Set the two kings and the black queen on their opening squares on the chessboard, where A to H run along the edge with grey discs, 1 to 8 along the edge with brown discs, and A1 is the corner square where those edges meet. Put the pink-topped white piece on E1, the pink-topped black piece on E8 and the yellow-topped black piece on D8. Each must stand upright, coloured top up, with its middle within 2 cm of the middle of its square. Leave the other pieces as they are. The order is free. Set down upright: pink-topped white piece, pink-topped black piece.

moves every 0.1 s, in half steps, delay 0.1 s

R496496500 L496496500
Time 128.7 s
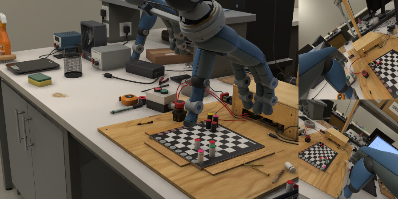C520 R542592489500600500583500556154t526483696i537667699m507668700r478668694e466436430 L508589612500600500417500445154t526517696i537333698m507332700r478331694e407451551

Li499500500m500503500
Li496500500m500531498r500517502
Li493500499m501569477r500566490
Li491500499m503586440r502594454
Lm503563433r504580417
Lm503527451r504538426
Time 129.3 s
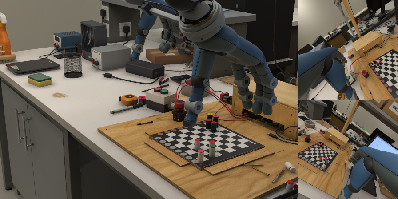C520 R542592489500600500583500556154t526483696i537667699m507668700r478668694e466436430 L507589612499600500417500445124t526517696i530333698m508403675r478398682e407451551

hold
Lm500502490r500500488
Lm500501493
L498498500m500500495
hold
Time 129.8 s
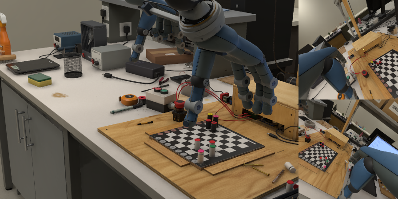C520 R542592489500600500583500556154t526483696i537667699m507668700r478668694e466436430 L508589612500600500417500445110t526518696i527333697m511430621r481436607e407451551

L498498498t500498501i500509502
L510506492500502500500t500490502i500518502
L526518484500504500500t500489502i500518502
L552538473500506500500t500489501i500513500
L576554463500508498500t500489500i500512500
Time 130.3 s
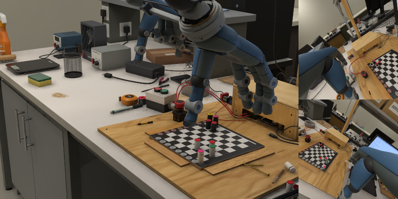C520 R541592489500600500583500556154t526483696i537667699m507668700r478668694e466436430 L511591610499600500416499446089t527506698i527353700m511430620r481436607e410454551

L589566453500510498500t500490500i500512500
L599570449502512498500t500490500i500512500
L601570447502512498500t500490500i500512500
L599572447502512496500t500490500i500512500
L593574449502512496500t500490500i500512500
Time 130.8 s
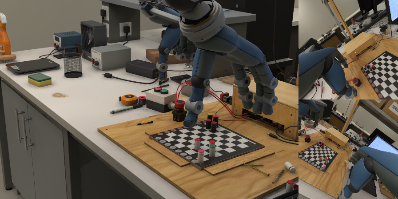C520 R542592489500600500583500556154t526483696i537667699m507668700r478668694e466436430 L528604602498600500412498452066t527492698i527370700m511430620r481436607e421466549

L585574455502512494500t500490500i500512500
L570570463500510494500t500490500i500512500
L556566471500508494500t500490500i501512500
L538556480500506494500t500490500i501512500
L526546486t499489500i500505500
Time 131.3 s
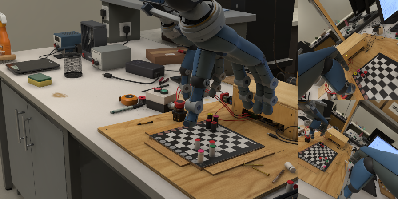C520 R542592489500600500583500556154t526483696i537667699m507668700r478668694e466436430 L543618594498600499409498458042t527477698i528389700m511430620r481436607e432483548

L514528492502504494500t500488500i500505500
L506514496t500486500i500503500
Lt500486500
L496498500500500498500t500493498i501508498m500500498r500500499
Lt500498500i500501500m499500500r501500500
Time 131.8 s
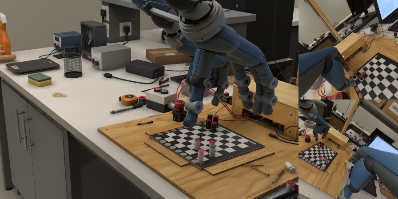C520 R542592489500600500583500556154t526483696i537667699m507668700r478668694e466436430 L546623593500600500408500460019t526457698i528396700m511430620r481436607e434489549

Lt500495499i500505499m500500499r500500499
L498498502t501485497i502512497m500500496r500499496
L506508502t500499500i500499500m500500501r499500500
L514522504t500503501i499494501m500500502r500500501
L516538502
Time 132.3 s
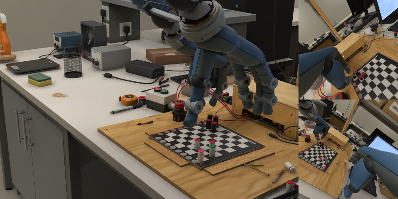C520 R542592489500600500583500556154t526483696i537667699m507668700r478668694e466436430 L547624593500600500408500460011t527452697i529400699m511430619r481436605e435491550

L512548502
L506548502
L500544500t500497500i500501500
L498534500t500494500i500503500
L498520500
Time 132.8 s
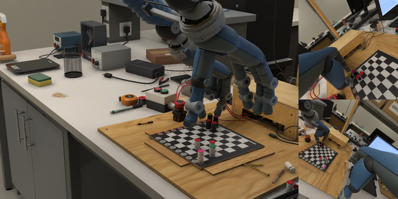C520 R542592489500600500583500556154t526483696i537667699m507668700r478668694e466436430 L549633593499600500408499460013t527453698i529397700m511430620r482435606e437498550

L496510500t500495500i500503501
Lt499496500i500503500
Lt500496500i501504500
Lt500496500i501506500
Lt500496500
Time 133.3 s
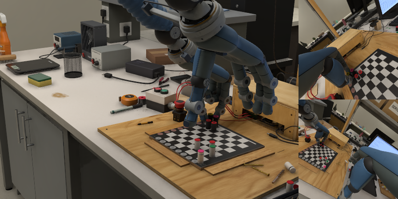C520 R542592489500600500583500556154t526483696i537667699m507668700r478668694e466436430 L549636593500600500408500460003t526445698i529403700m511430620r482435606e438500551

Lt500496500i500505500
Lt500497499i500503499m500500499
Lt501493497i501506497m500500495r500499496
Lt501490496i502510496m500501495r500500495
Lm500501495r500500495
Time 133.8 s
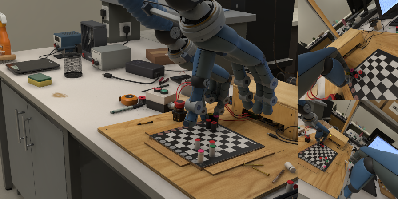C520 R542592489500600500583500556154t526483696i537667699m507668700r478668694e466436430 L549636593500600500408500460000t527443698i529405700m511430617r482435604e438500551

Lm500500495r500500495
L494492500m500500495r500499495
Lm500500495r500499496
Lm500500495r500499496
Lm500500495r500499496
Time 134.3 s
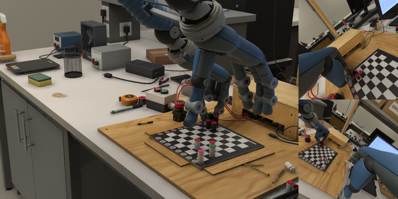C520 R542592489500600500583500556154t526483696i537667699m507668700r478668694e466436430 L549635593500600500408500460000t527443697i530406700m511430609r482434596e437500551

Lt501491498m500500495r500499496
Lm500500495r500499496
hold
L496494502m500498497r500498498
L496486502
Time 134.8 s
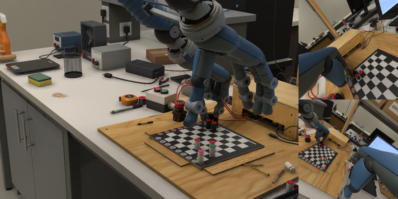C520 R542592489500600500583500556154t526483696i537667699m507668700r478668694e466436430 L549635593500600500408500460000t527443697i530406700m511430602r481433591e437500551

L496474502
L496456500
L498440498
L506432484500494500500
L516432468500488500500
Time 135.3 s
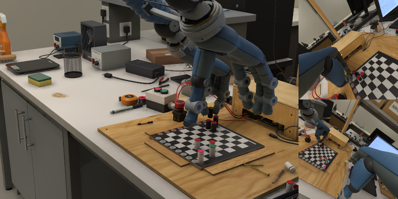C520 R542592489500600500583500556154t526483696i537667699m507668700r478668694e466436430 L549629593501600500408501460000t527443698i530406700m511428601r481431590e436496550

L523450454500486502500e519512430
L529470448500484502500e519526446
L529486446500486502500e518534470
L529498446500486500500e514536490
L529502446502486498500e514540500
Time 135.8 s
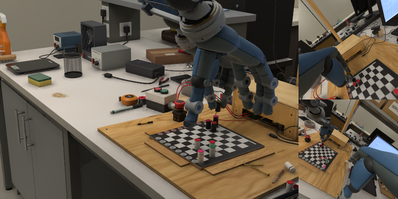C520 R542592489500600500583500556154t526483696i537667699m507668700r478668694e466436430 L554622584499600500413499451000t527443698i530406700m511428601r481431590e438493539

L525510454500488498500e514544506
L520516464500490498500e514546510
L510514480500494498500e512542514
Le508532516
hold
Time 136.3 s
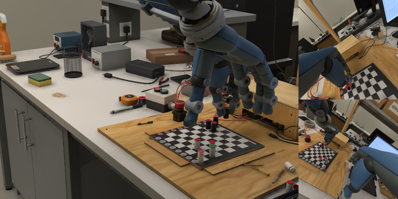C520 R542592489500600500583500556154t526483696i537667699m507668700r478668694e466435431 L559625577500600500416500445000t527443697i530406700m511428601r481431590e439497538

hold
hold
hold
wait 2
L498516498
L498534496e512552516
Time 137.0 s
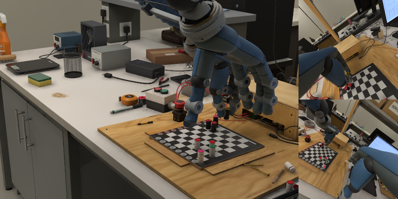C520 R542592489500600500583500556154t526483696i537667699m507668700r478668694e466436430 L559625576500600500416500445000t527443697i530406700m511428601r481431590e439498538

L496550496e514562518
L496550498500498500500e514560518
L496538500e512552514
L496526500t501493498i501507498e510544514
L496516500t500498499i500502499e506538514
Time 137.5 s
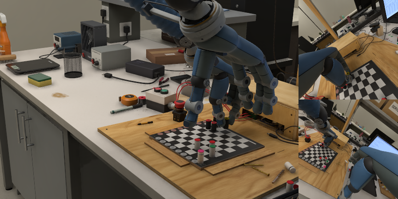C520 R542592489500600500583500556154t526483696i537667699m507668700r478668694e466436430 L559633576499600500417499445000t527443697i530406700m511428601r481431590e441504539

L496510500t500501500i500499500e504534516
Lt500502500i500498500e502528516
Lt500503500i500497500
Lt500504500i499496500
Lt500507500i499494500m500502508r500503507
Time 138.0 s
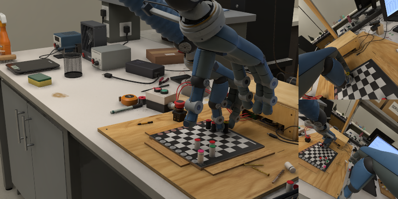C520 R542592489500600500583500556154t526483696i537667699m507668700r478668694e466436430 L559636576500600500417500444004t526445698i530403700m511428601r481431590e441506540

L498496498i499496500m500501507r500502508
Lm500501512r500502508
L496494498t500502500m500500507r500501509
L496486498m500499506r500502508
L496472498m500500504e498504520
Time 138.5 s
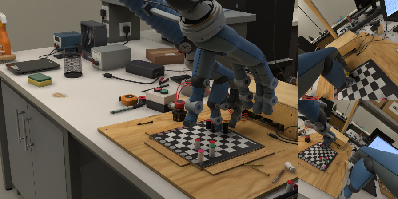C520 R542592489500600500583500556154t526483696i537667699m507668700r478668694e466436430 L559636576500600500417500444012t526452697i529398700m511430613r482434600e441506540

L496454498r500501503e492490528
L496440500500502500500t500502500i499498500m499500503e488480538
L494438504500512500500m499500503r500500501e483480554
L492444506500524500500e479484576
L490452510498538500500m500500502e471492604
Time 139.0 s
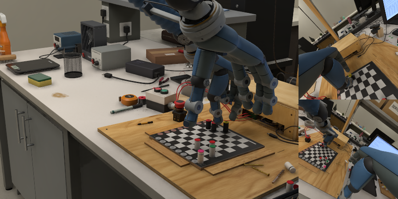C520 R542592489500600500583500556154t526483696i537667699m507668700r478668694e466435430 L559629576500600501416501445015t526454698i528396700m511430618r482436606e439500542

L486462514498546502500e464504630
L484468522498552500500e456520649
L480476526496554500500
L476484530496554500500i500501500
L476490534496554498500
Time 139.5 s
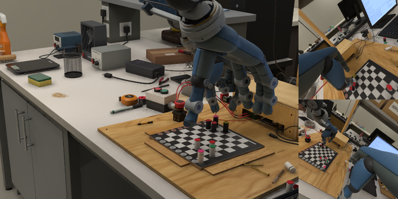C520 R542592489500600500583500556154t526483696i537667699m507668700r478668694e466436430 L557622579499600502404500472016t526454697i528395700m511430619r482436607e432496562

L474492536496552498500
L474500536496552498500
L476504536494550498500
L476508534494548500500
L480510530494540498500
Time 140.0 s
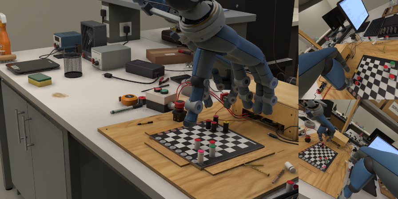C520 R542592489500600501583500556154t526483696i537667699m507668700r478668694e466436430 L554621585500600502401499511015t526454697i528396700m511430619r482436607e421512590

L482510524496532498500
hold
hold
hold
L496498500
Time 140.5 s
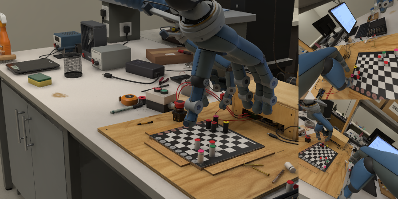C520 R542592489500600500583500556154t526483696i537667699m507668700r478668694e466436430 L551623589500600500404500528015t526454697i528396700m511430619r482436607e418520595

hold
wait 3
L496496498
hold
hold
L504508492
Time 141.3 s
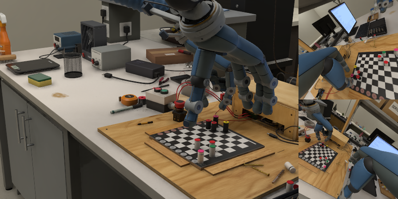C520 R542592489500600500583500556154t526483696i537667699m507668700r478668694e466436430 L551624589500600500404500528015t526454697i528396700m511430619r482436607e418521595

L512522488
L512538486
L508548490
L502546496
L498542498t500497500i500504500
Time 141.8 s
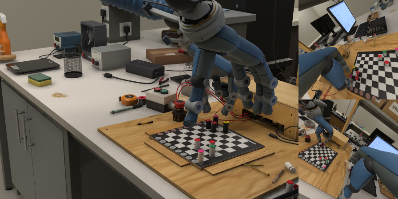C520 R542592489500600500583500556154t526483696i537667699m507668700r478668694e466436430 L554629587500600500404500528015t526454697i528396700m511430619r482436607e421525592

L494530500
L494518498t500497500i500505500
Lt500497500i500505500
L496500500
Lt500497500i501505500
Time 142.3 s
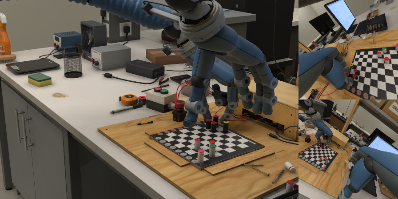C520 R542592489500600500583500556154t526483696i537667699m507668700r478668694e466436430 L554635587500600500404500528009t526451697i529401700m511430619r482436607e422529591

L496496500500502500500t500497500i501505500
Li501505500
Lt500497500i500505500
Lt500501501i500501500
Lt500497499i500504498m500500499r500500499
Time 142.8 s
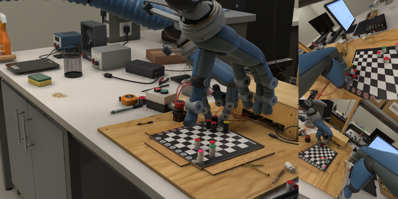C520 R542592489500600500583500556154t526483696i537667699m507668700r478668694e466436430 L554635587500600500404500529003t526447698i530408701m511430619r482436607e422530591

L496494498t501493498i501507497m500501495r500500495
L496486498t501489497i501509497
L496472498m500501495r500500495
L496454498m500500495r500500495
L498438498500498500500i501509498m500500495
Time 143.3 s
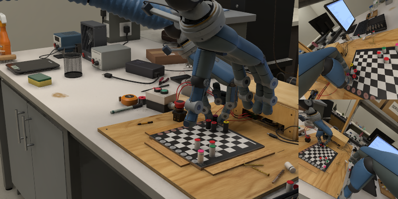C520 R542592489500600500583500556154t526483696i537667699m507668700r478668694e466436430 L554634587500600500404500529000t526446697i530409700m511430615r482435601e422529591

L504432486500488500500m500500495r500499495
L512434472500476500500m500500495r500499496e518452474
L523450452500462500500m500500495r500499496
L533470434500454502500m500500495r500499496
L537488424502452500500m500499496
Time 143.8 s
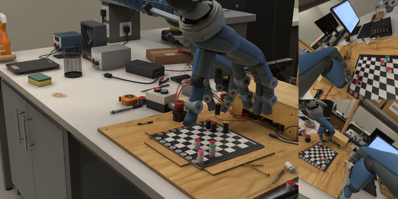C520 R541592489500600500583500556154t526483696i537667699m507668700r478668694e466436430 L556623583500600499401500515000t526446698i530410700m511430606r482434594e423515587

L537500426502454500500m500499497r500498497
L529510442504462500500m500498497r500498498
L519516460504470500500
L510514478504480498500
L502506490502490498500
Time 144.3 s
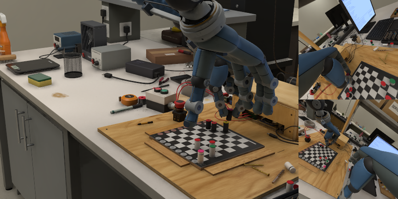C520 R542592489500600500583500556154t526483696i537667699m507668700r478668694e466436430 L563624572499600499401499489002t526446698i530410700m511428601r482432590e432507571

hold
hold
hold
hold
L498514498
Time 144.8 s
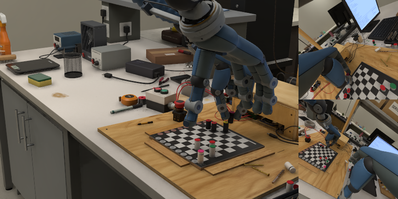C520 R542592489500600500583500556154t526483696i537667699m507668700r478668694e466436430 L563625571500600500401500485002t526446698i530410700m511428601r482432590e433506567

L498532500
L496546500
L496548500
L496536500
L496524500t501493498i501506498
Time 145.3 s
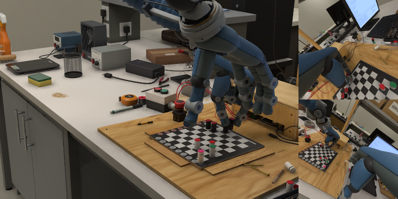C520 R542592489500600500583500556154t526483696i537667699m507668700r478668694e466436430 L564632571500600500401499485002t526446698i530410700m511428601r482432590e435512566

L494514498t500498499i500502499
L494506498t500501500i500499500
Lt500502500i500498500
Lt500503500i499497500
Lt500504500i499496500
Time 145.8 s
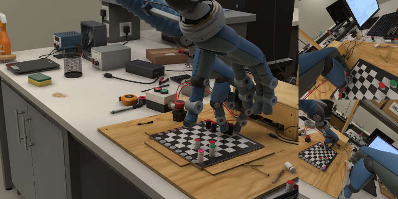C520 R542592489500600500583500556154t526483696i537667699m507668700r478668694e466436430 L563635571500600500401500485004t526448698i530408700m511428601r482432590e435513566

Lt500507500i498490500m500502508r500502507
Lt501504500i499491500m500501506r500504510
Lt500501500m500502512r500504511
L496494500m500500507r500501509
L496486500m500499506r500500506
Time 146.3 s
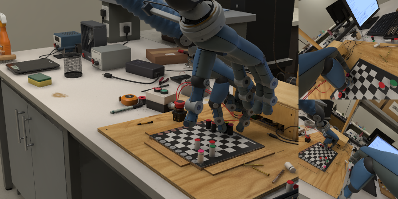C520 R542592489500600500583500556154t526483696i537667699m507668700r478668694e466436430 L563636571500600500401500485014t526454698i528398700m511429609r482436600e435513566

L498472500m500500504r500499504
L498454498m500500504r500500502
L496436496t501501501i500499500m500500504
L486424482500508500500m500500503
L472420462500516500500e478460524
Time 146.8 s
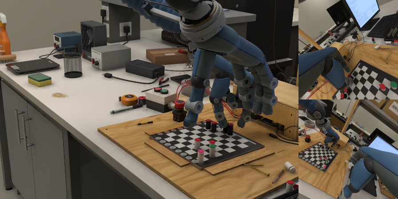C520 R542592489500600500583500556154t526483696i537667699m507668700r478668694e466436430 L564631571500600500401500485014t526453698i528397700m511430617r482435606e434509566

L453434433500526500500e474452528
L437452409500532500500e472452526
L425474391500536502500m499500501e476460522
L421486385500536502500
L420494381498538504500
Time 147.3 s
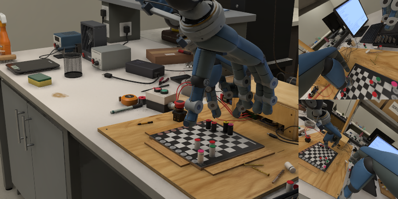C520 R542592489500600500583500556154t526483696i537667699m507668700r478668694e466436430 L556619559502600501400502500015t527454699i529396700m511430619r482436606e429494568

L421498383498538504500
L425502389498536504500
L429506399498532504500
L439512411498528504500
L447516425498524504500
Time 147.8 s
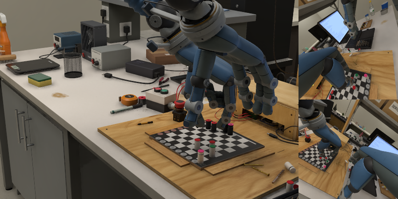C520 R542592489500600500583500556154t526483696i537667699m507668700r478668694e466436430 L540619536502600501403501525015t527454699i529396700m510430620r482436606e425484567

L457518441498520504500
L467516454496514502500
L478512472496510502500
hold
hold
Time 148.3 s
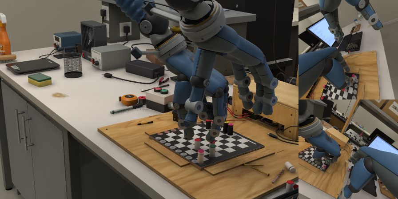C520 R542592489500600500583500556154t526483696i537667699m507668700r478668694e466436430 L534623527501600501407500536015t527454699i529396700m510430620r482436606e425485567

hold
hold
hold
L504510492
L510524488
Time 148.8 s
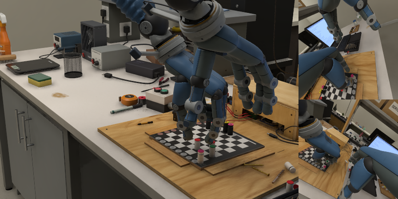C520 R542592489500600500583500556154t526483696i537667699m507668700r478668694e466436430 L533623526500600500407500537015t527454699i529396700m510430620r482436606e425486570

L510540488
L506550490
L502548496
L498542498t500494500i500505500
L498530500t500493500i500506500
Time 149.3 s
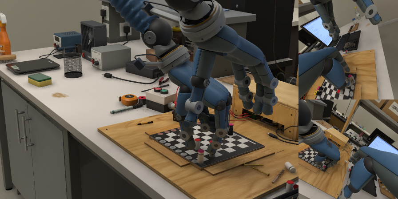C520 R542592489500600500583500556154t526483696i537667699m507668700r478668694e466436430 L535631524499600500407499537015t527454699i529396700m510430620r482436606e428492568

L496520500i500506500
Lt499494500i500506500
Lt500494500i501506500
Lt500494500i501506500
Lt500498499i500502499
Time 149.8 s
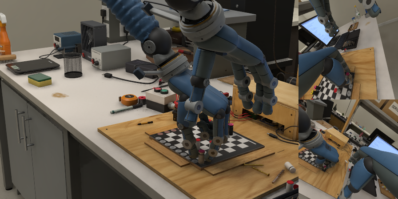C520 R542592489500600500583500556154t526483696i537667699m507668700r478668694e466436430 L535635524500600500407500537002t526445699i529405701m510430620r482436606e430495566

Lt500495498i500505498m500500499r500500499
Lt500491497i501509497m501501495r500500496
Lt501488497i502511497r500500495
Lt501489497m500501495r500500495
Lm500500495r500500495
